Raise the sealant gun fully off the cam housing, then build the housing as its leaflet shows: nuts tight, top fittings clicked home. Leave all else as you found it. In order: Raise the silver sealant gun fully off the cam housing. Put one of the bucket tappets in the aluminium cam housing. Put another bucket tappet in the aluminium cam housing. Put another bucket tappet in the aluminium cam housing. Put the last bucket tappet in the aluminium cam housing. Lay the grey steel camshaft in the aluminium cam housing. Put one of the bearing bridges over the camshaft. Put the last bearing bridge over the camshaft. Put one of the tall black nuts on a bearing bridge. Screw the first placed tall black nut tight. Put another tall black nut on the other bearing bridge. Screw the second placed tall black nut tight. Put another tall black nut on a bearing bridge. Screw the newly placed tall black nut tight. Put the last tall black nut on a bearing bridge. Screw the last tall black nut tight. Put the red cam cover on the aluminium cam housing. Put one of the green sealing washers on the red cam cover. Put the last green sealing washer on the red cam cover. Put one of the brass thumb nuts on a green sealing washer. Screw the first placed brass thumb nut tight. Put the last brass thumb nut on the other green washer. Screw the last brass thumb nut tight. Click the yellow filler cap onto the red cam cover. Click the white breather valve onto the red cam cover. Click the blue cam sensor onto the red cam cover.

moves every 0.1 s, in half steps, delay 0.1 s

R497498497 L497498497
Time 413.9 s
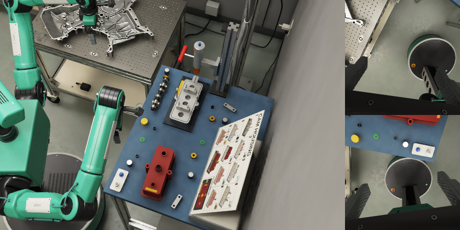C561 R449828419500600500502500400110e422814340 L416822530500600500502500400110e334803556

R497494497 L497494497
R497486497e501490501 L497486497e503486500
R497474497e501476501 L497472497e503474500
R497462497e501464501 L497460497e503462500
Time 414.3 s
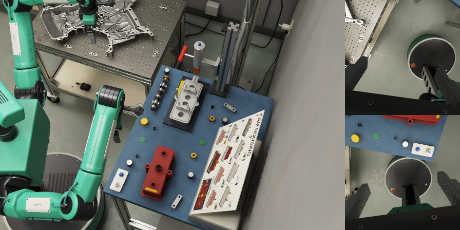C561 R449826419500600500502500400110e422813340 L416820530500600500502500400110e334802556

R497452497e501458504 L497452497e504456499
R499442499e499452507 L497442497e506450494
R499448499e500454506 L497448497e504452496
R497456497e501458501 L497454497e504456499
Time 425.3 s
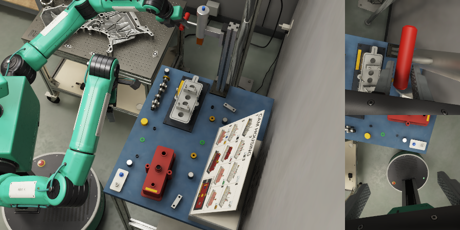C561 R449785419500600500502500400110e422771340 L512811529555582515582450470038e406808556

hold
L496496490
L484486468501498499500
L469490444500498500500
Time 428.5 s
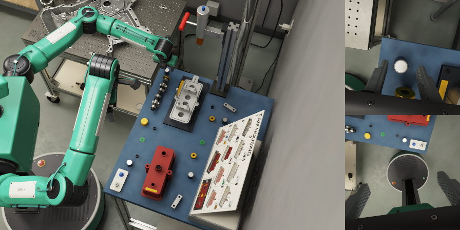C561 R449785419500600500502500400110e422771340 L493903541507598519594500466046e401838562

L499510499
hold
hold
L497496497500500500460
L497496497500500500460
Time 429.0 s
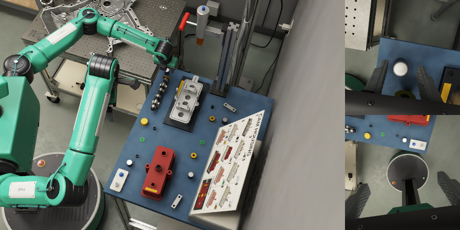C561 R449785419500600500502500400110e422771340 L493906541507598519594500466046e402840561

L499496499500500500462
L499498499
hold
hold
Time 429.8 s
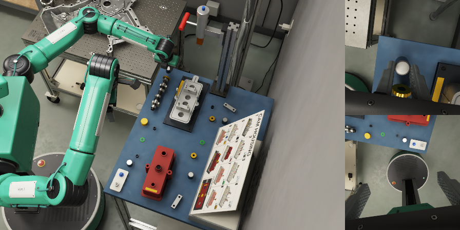C561 R449785419500600500502500400110e422771340 L495899539507598519594500466024e403838561

L565456437
L566468439
L559476443
L553478446
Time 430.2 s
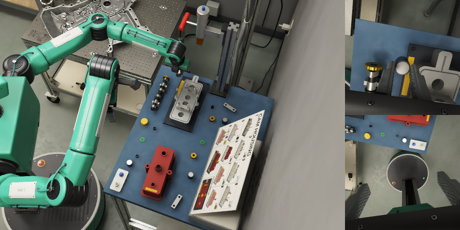C561 R449785419500600500502500400110e422771340 L509891527506598519594500466024e415835549

L548482452
L544490456
L537496463
L528500469e534496446
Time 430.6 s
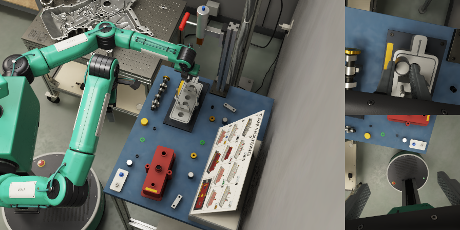C561 R449785419500600500502500400110e422771340 L519889517507598519594500466024e425834536

L517506480
L507512487
L500512494
L497506497
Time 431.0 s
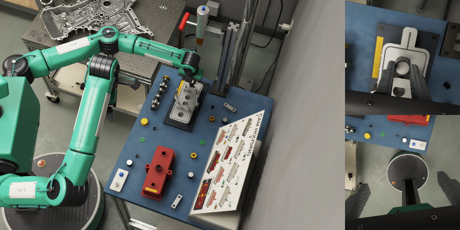C561 R449785419500600500502500400110e422771340 L523891514507598519594500466024e428834529

hold
hold
hold
L500498497
L504498493
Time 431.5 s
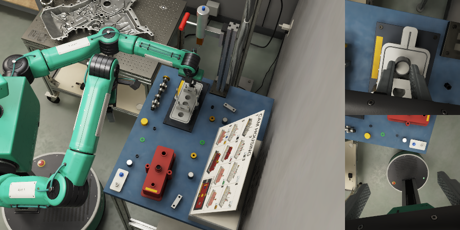C561 R449785419500600500502500400110e421771340 L523892514507598519594500466024e428834529

L503500491503502500500
L500502494
L497506497
L497508500
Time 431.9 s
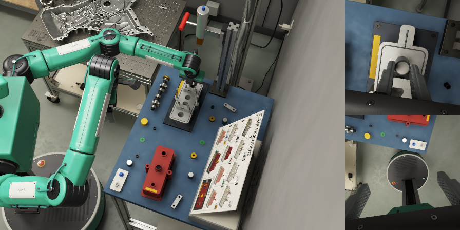C561 R449785419500600500502500400110e422771340 L524893513507598520594500465024e429835527

L497510500
L496508499
L496506496
L496510499
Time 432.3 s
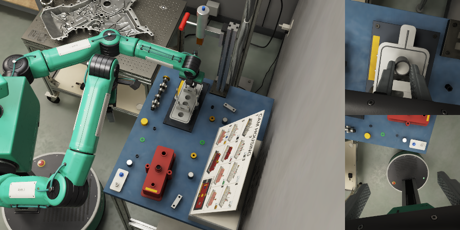C561 R448785419500600500502500400110e422771340 L523895513507598520594500465024e429836527

L497514500
L497520500
L496524501
L494526503
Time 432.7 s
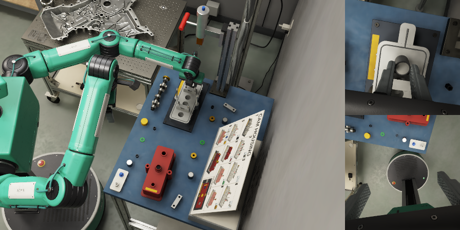C561 R448785418500600500502500400110e422771340 L524895512508598520594500465024e430836527

L499498501500500500500
hold
hold
hold
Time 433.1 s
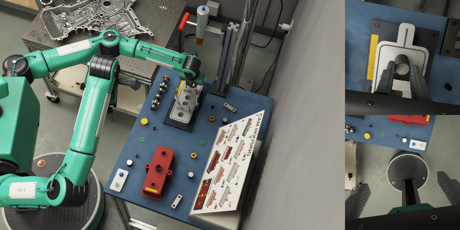C561 R449785419500600500502500400110e422771340 L524895512508598520594500465024e430836527

hold
hold
hold
L497498497496500501500
L497498497493500501500
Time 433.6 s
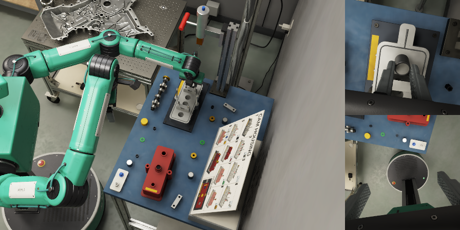C561 R449785419500600500502500400110e422771340 L524895513508598521594500465024e429836527

L497498497489500503500
L497498497487500504500
L497496497482500507500
L496496496479500507500
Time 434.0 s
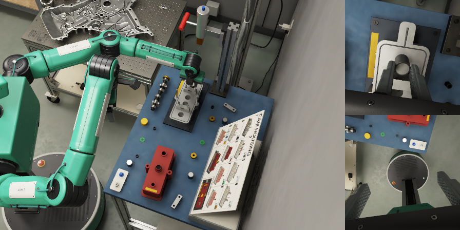C561 R449785419500600500502500400110e422771340 L524895512506599513594499465024e429837527

L494494497477498509500
L496494499477498509500
L496496499483500506500
L497502497
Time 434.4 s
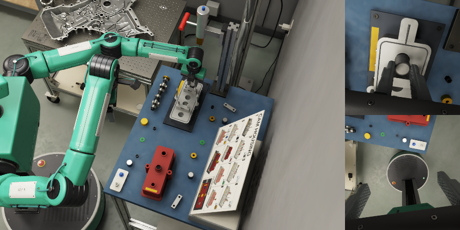C561 R449785419500600500502500400110e422771340 L524895512499600497594500466024e431838524

L497506497
L496508496
L497512497
L497516497
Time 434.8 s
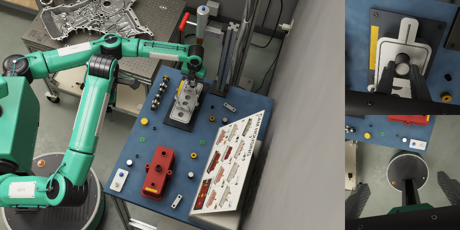C561 R448785419500600500502500400110e422771340 L524895512499600494594499466024e431838523

L496520496
L496524496
L497498497
L496496493
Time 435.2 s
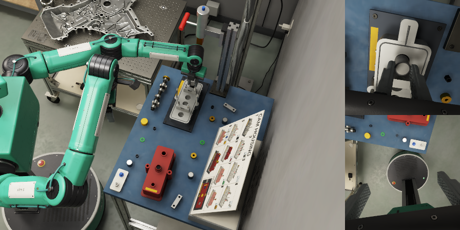C561 R448785419500600500502500400110e422771340 L524896513499600495594499466024e431838522

hold
L494498497
hold
hold
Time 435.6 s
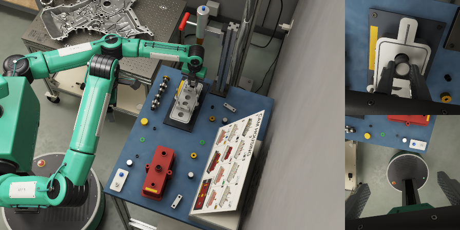C561 R449785419500600500502500400110e422771340 L524895512498600494594500466024e431838523

L496498496
hold
L494500497
L494502497
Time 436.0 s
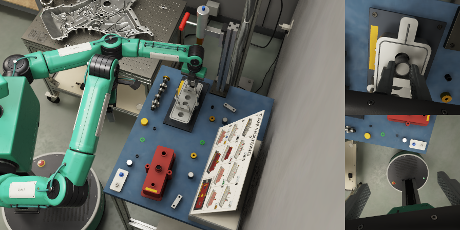C561 R449785419500600500502500400110e421771340 L524895512498600494594500466024e431838523

L496506499
L496510499
L497514497
L497518497
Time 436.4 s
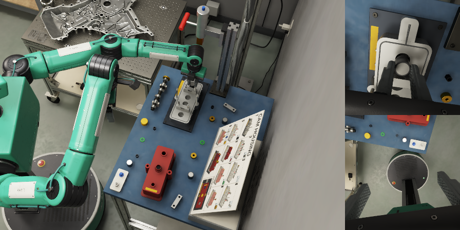C561 R448785419500600500502500400110e422771340 L524896512499600494594499466024e431839523

L496522496
L496526496
L499500499
L497496497
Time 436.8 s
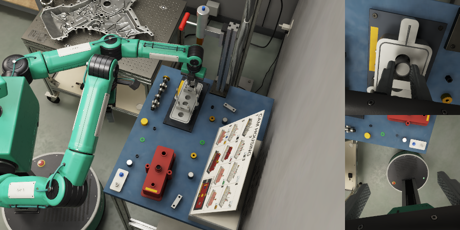C561 R448785419500600500502500400110e422771340 L524896512499600495594499466025e431839522

hold
hold
hold
hold
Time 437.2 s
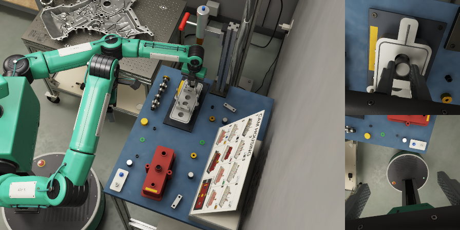C561 R449785419500600500502500400110e422771340 L524896512498600494594500466024e431839523

L497496497
hold
L497498497
L497502497
L496506496
L496510499
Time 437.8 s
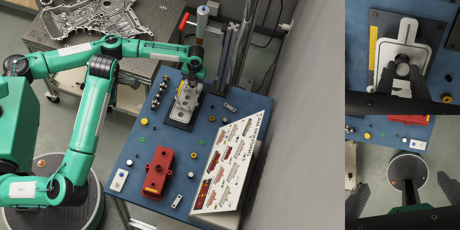C561 R448785419500600500502500400110e422771340 L524896512498600494594500466024e431839522

L496514499
L496518499
L497522497
L497528497
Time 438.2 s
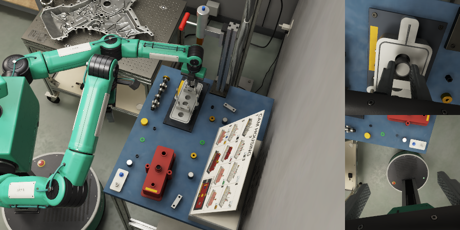C561 R448785419500600500502500400110e422771340 L524896512499600494594499466024e431839523

L497500497
L497496497
hold
hold
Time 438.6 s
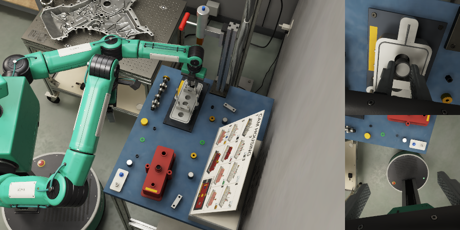C561 R449785419500600500502500400110e422771340 L524897512498600494594500466024e431839522

hold
hold
L496498499501500499500
L496496499504500499500
